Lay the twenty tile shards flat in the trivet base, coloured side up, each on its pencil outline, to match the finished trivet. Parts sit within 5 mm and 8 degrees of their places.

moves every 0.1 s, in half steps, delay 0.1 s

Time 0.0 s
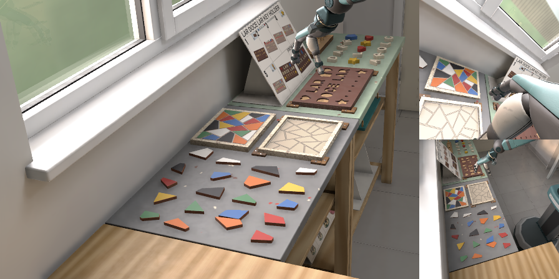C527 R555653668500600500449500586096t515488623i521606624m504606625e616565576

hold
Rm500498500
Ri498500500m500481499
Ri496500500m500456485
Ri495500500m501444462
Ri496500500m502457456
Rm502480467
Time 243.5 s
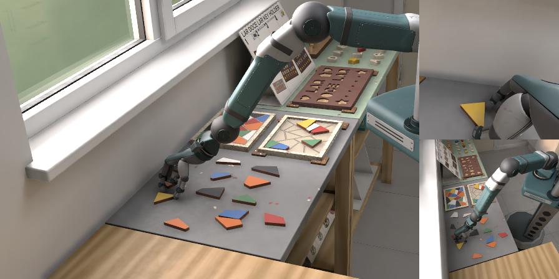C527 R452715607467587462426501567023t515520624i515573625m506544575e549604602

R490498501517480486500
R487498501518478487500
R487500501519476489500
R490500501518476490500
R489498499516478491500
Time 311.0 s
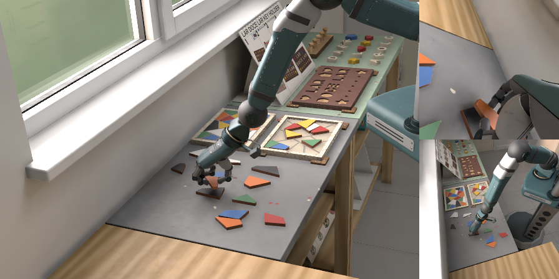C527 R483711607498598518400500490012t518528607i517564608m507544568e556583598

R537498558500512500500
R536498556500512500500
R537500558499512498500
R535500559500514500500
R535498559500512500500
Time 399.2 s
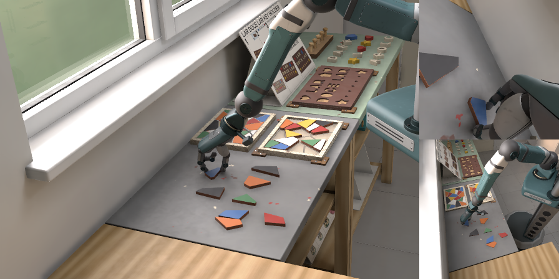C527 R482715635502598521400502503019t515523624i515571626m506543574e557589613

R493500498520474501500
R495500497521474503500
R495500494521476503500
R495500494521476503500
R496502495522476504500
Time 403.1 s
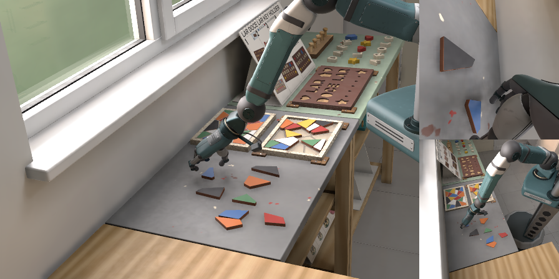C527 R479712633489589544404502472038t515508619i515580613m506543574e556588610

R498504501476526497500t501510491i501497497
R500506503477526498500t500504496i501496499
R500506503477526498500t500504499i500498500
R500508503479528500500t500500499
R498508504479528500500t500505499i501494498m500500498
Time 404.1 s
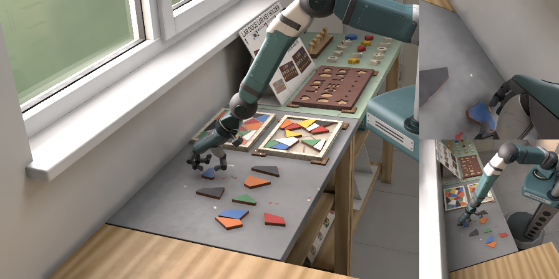C527 R479716633502600507402500520019t516522606i517570607m506544573e555591613

Rm500500501
hold
R500500500500500500500
hold
R501504502
R501506502
R500508500
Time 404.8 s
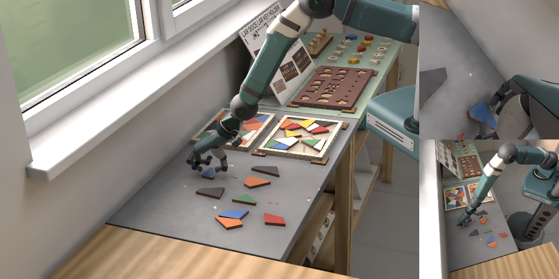C527 R479717633501600505403500523022t516521606i517572607m506543574e555592613

R500510500
R500508500
R501506502
R500504500
R500504500
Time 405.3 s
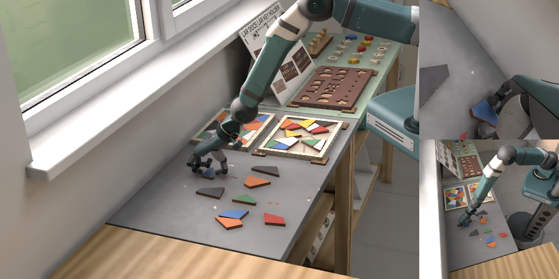C527 R479719634501600506403500523022t516521606i517572607m506543574e555594613

hold
R500502500
R502502499
R500500500
hold
Ri500501501
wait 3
Rt500501500i500499500
Rt501505500i501495500
hold
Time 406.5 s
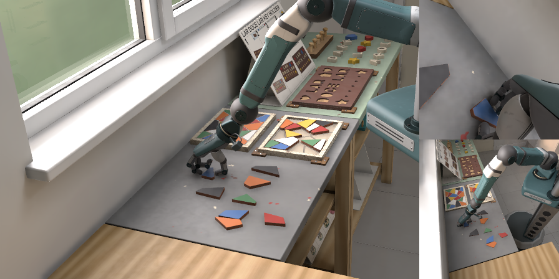C527 R479720633501600506403500523022t516521606i517572608m506543574e554594613

R503500500i500495500
Rt500502500i500495500
Ri500495500
Rt499497500i500499500
Rt500500499i500499499m500500499
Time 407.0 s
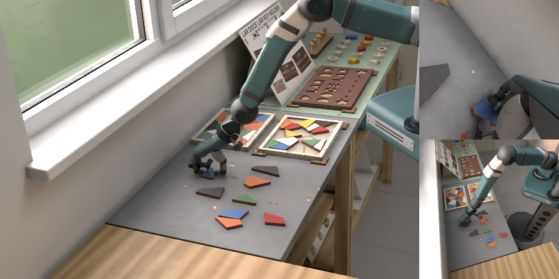C527 R479720633501600506403500523014t517526606i517566608m506543574e555594613

R500502500m500500497
Rt500503500i500497499
Rm500500497
Rm500500497
Rm500500497
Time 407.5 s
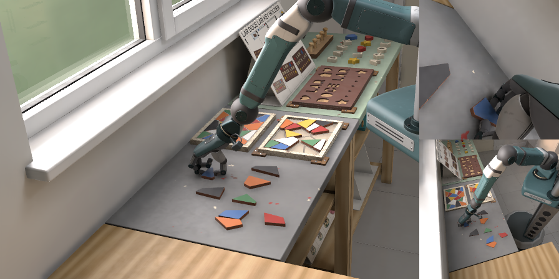C527 R479720633501600506403500523013t517526606i518565607m506543571e554594613

Rt500502499m500500497
Rm500500497
hold
hold
R500500500503496500500
R500500500507490499500
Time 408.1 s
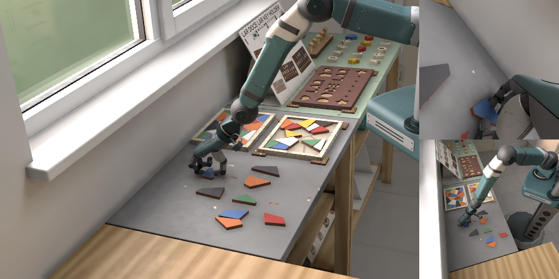C527 R479720633501600506403500523013t517527606i517565607m506544566e554594613

R500500500509486498500
R500500500511482498500
R500498500514480498500
R500498500517478498500
R500500500516478500500
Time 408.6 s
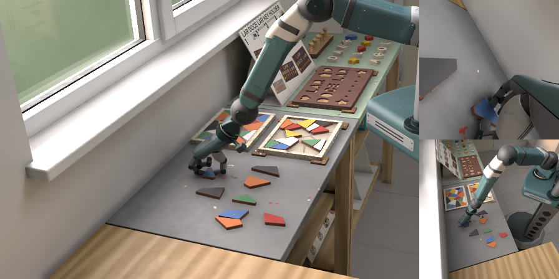C527 R479720634501599516400500509013t517527606i517565608m506544566e554594613

R500500497514482501500
R500500497511486501500
R500500500508490501500
R500500500506494500500
hold
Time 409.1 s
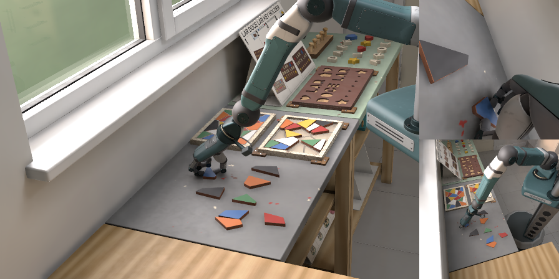C527 R478720634498596528400500493012t517527606i517565608m506544566e554594612

hold
R500498500
R500496500
R500494500
R501492502
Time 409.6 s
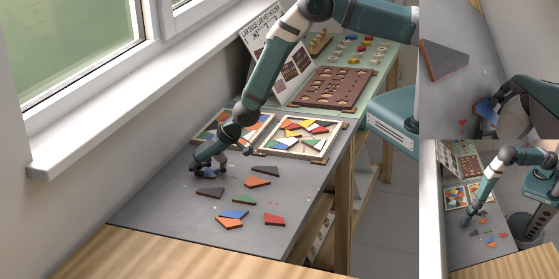C527 R478719634497596529400500492012t517527606i517565608m506544566e554594612

hold
R500498500
hold
hold
R500502500t500502499i501495498
R500506500t500509497i502489495
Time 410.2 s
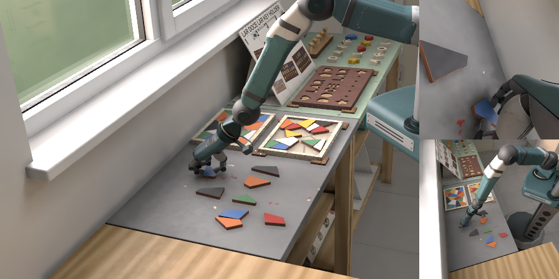C527 R478718634497596529400500492012t517527606i517565608m506544566e555593612

R500506500t501516493i503482491m500501500
R500504500t501515494i503485492m500501499
Rt501505498i501495498m500500499
Rt500499500i500502500m500499500
Rt500496501i500504500
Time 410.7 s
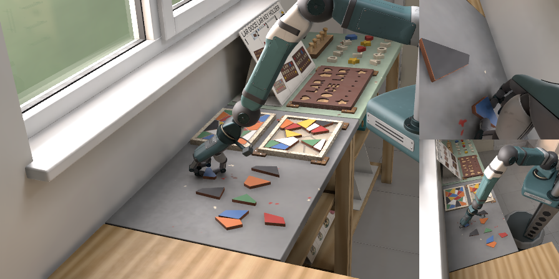C527 R478719634497596529400500492012t517528606i518565607m506544566e554594612

Rt499495501i499504500
hold
Rt500499499i500502500m500500501
Ri500501500
Rm500500502
R502500499m500500504
R502500496m500500505
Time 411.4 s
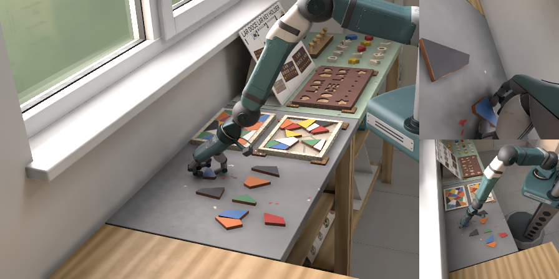C527 R478719634497596529400500492018t517523606i517569607m506543568e554594612

Rm500500505
R500500497
hold
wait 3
Rt500505500i500495500m500500501
hold
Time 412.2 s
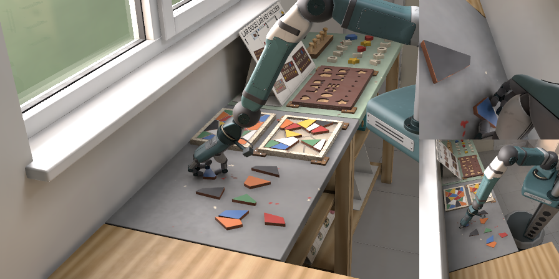C527 R479720633497596528400500492018t517523606i517569607m506543573e554594612

hold
R501502502t500499500i500499500
Rt500501499i500498499m500500498
Rm500500497
Rt500503499i500497499m500500497
Rm500500497
Rm500500497
Rm500500497
Rm500500497
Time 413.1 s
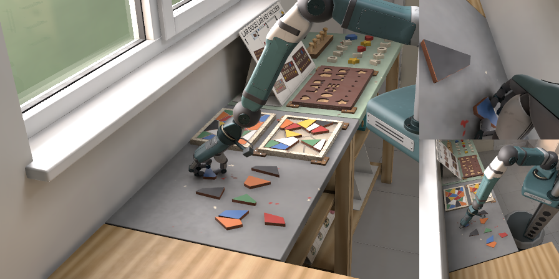C527 R479720633497596528400499492013t517527606i517566607m506543569e554594612

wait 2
R500500500
R500498500
R500494500
R500492500
R500488500500500500500
R501484502
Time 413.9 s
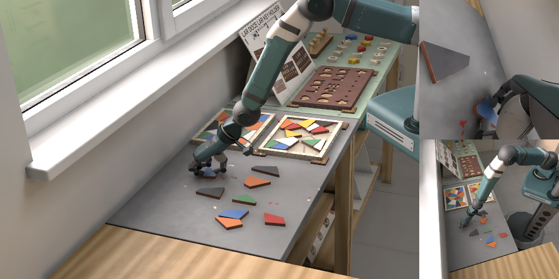C527 R479719633497596528400500492012t517527606i517566608m506543567e554593612

R505480503
R511480506500502500500
R519482513
R527484516500504500500
R534488521500506500500
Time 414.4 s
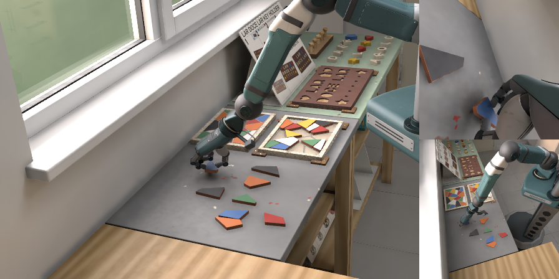C527 R481714635498596529400500493012t517527606i517566608m506543567e557589612

R539492524500506500500
R544496526500508500500
R549496529499508498500
R554496532500508497500
R556496534502508499500
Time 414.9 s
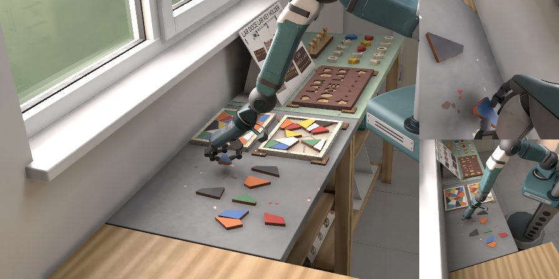C527 R492712641500596528400500500012t517527606i517566608m506543567e561583616

R557498535500510500500
R556498537500512500500
R556498537500512500500
R557498535500510500500
R557498535502510499500
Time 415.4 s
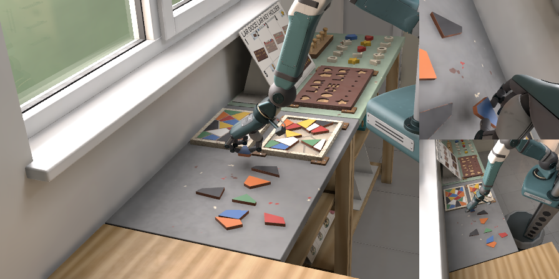C527 R507711650502596529400500509012t517527606i517566608m506543567e566579621

R557498535500512500500
R557500535500512500500
R557500535502512499500
R558500537502512499500
R558500537500514500500
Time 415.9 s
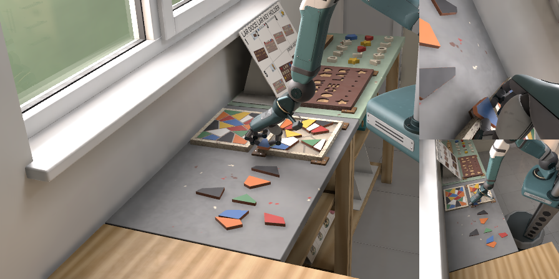C527 R523711659505596529402499520012t517527606i517566608m506543567e571576628

R558498537500514500500
R557498535499514498500
R557498535500514500500
R558500537502514499500
R558500537502514499500
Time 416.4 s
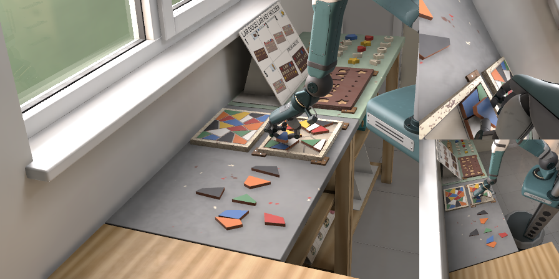C527 R538711668509596528406499533012t517527606i517566608m506543567e578574634

R557500535500514500500
R557502535500516500500
R559502534500516500500
R560502535502516499500
R557500535502514499500
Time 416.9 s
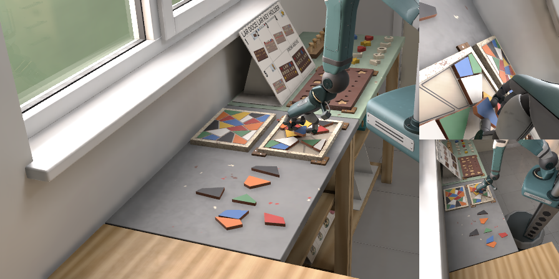C527 R553711676513596526411499546012t517527606i517566608m506543567e585573641

R556500534500514497500
R554500532500514500500
R549500529500514500500
R545500527500512500500
R539500524502510499500
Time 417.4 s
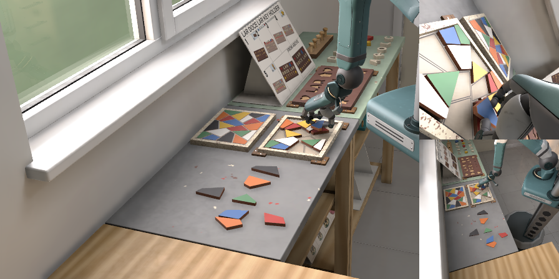C527 R568711685517596524418500557012t517527606i517566608m506543567e593573647

R537502521502510499500
R531502518500508500500
R524502516500508500500
R518504511
R512506508
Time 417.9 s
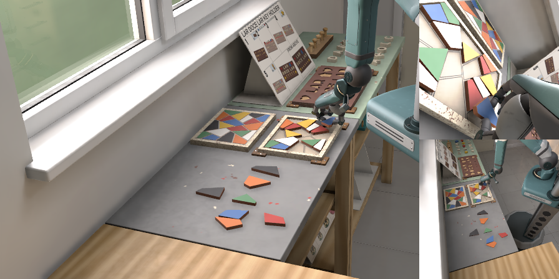C527 R576712690519596523423500564012t517527606i517566608m506543567e598573650

R507504505500502500500
hold
hold
hold
R500504500
R498508501501500502500
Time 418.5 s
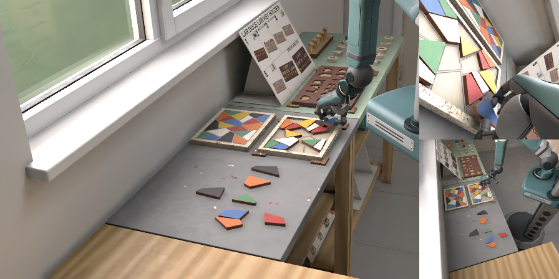C527 R578713691519596523424500566012t517527606i517566608m506543567e598574651

R498508501
R500506500
R502504499
hold
R500500500
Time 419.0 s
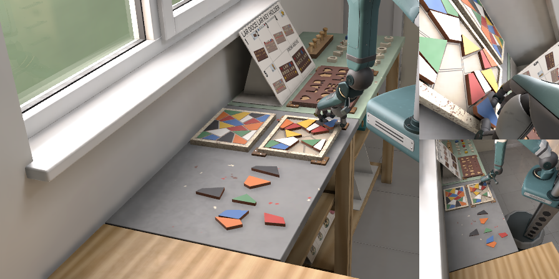C527 R578714691519595523425499566012t517527606i517566608m506543567e598576653

hold
Rt501502499i501495498m500501500
Rt502508497i502490496
Rt501511496i502487495
Rt500505498i501495498
Rt499499500i500502500m500499500
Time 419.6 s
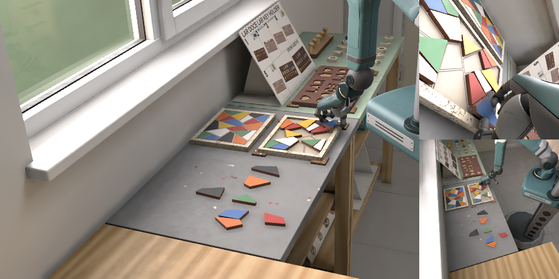C527 R578714691519595523425499566012t518527606i518565607m506544567e598576653

Rt499497500i500504500
Rt498495500i499506500
Rt498491500i498509500m500500503
Rt499493500i499507500m500500505
Rm500500506
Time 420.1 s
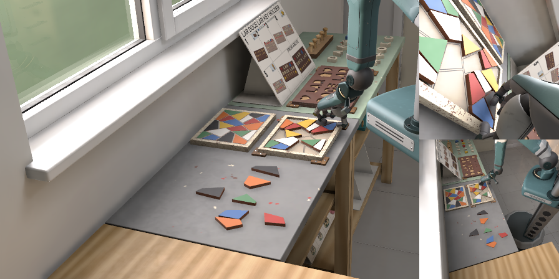C527 R578714691519595523425499566023t516521606i516573608m506543568e598576653

hold
Rm500501503
hold
R498494501
R498488501
R500480500
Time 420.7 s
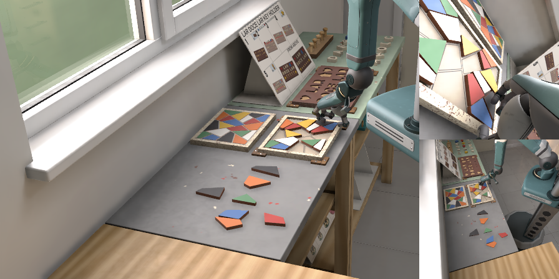C527 R577713691519595523424499566027t516518606i516576608m506544574e598576652

R502474499
R501472502
R501474502
R500482500
R502490499
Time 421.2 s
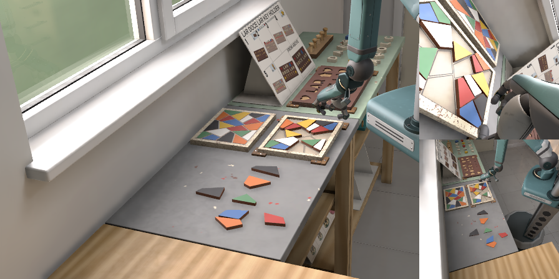C527 R578707691519595523425499566027t516518606i516576608m506544574e600570649

R500494500
hold
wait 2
Rt500499503i499502504
Rt502494511i498510513
Rt502484516i498521516
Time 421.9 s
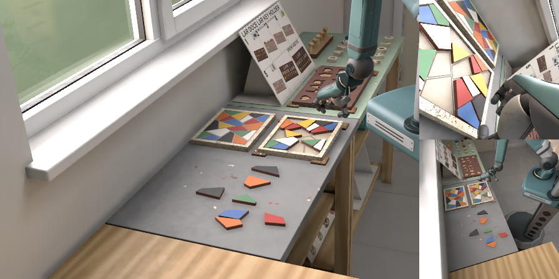C527 R578706691519595523425499566028t516517608i516577610m506544574e600569648

Rt499475514i500523512
Rt498477507i501518504
Rt500485501i502509500
Rt499494499i501503499
Rt499498499
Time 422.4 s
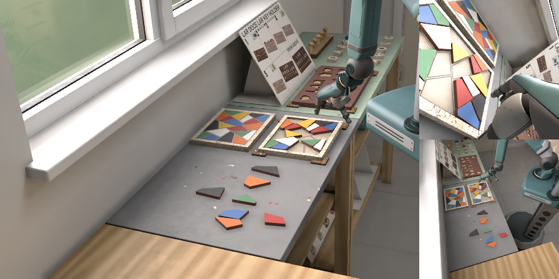C527 R578706691519595523425499566070t516489624i515605624m506544574e600569648

hold
hold
hold
hold
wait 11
R491498492500496500500t500514501i499492500
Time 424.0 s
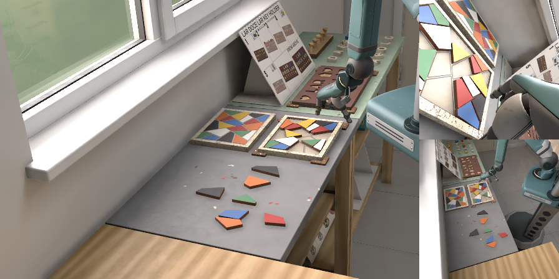C527 R578706691519595523425499566070t515488623i516602625m506544574e600569648

R479496481502492499500t500518501i499489500
R464496468503486500500t500516501i500489500
R451496455504480499500t500513500i500490499
R439498445506472498500t500507500i500495500
R431498438507468496500t500506500i500494500
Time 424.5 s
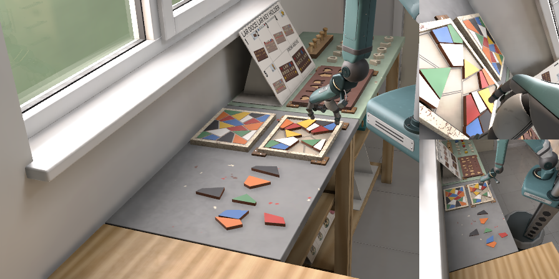C527 R569705683516595528417498555043t515508624i515587625m506544574e596568644

R427498434507466496500i500496500
R427498434509466498500t501512500i501487500m500500498
R427500431507466499500t500504500i500495500m500499500
R426500429507466499500t500499500i500501500
R424502428507466499500m500500501
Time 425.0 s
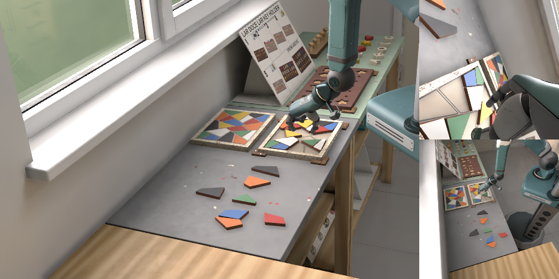C527 R549705667509591540403498526028t516517624i515577625m506544573e584568635

R424502428508466501500
R424502428508466501500t500498500i500501500
R423504429508468501500
R423504429508468501500
R424502428508468501500
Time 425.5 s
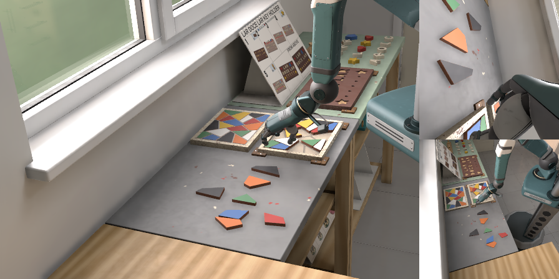C527 R529705649495588548400498495036t515512624i515582625m506544574e573570623

R424500428510470502500
R423500429510470502500
R424502428510470502500
R426502429510472502500
R427502428508474503500
